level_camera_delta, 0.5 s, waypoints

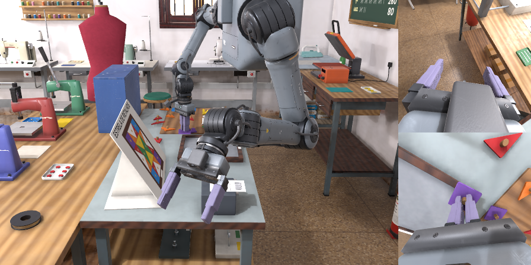R -70 576 1649, -1 100 0, -64 -1 77, 11. L -30 393 636, -40 64 -66, -86 0 52, 94. Base. Camera 1489, 0 34 94, 100 0 0

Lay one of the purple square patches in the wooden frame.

R522506364500500500489 L500500500 B500500500
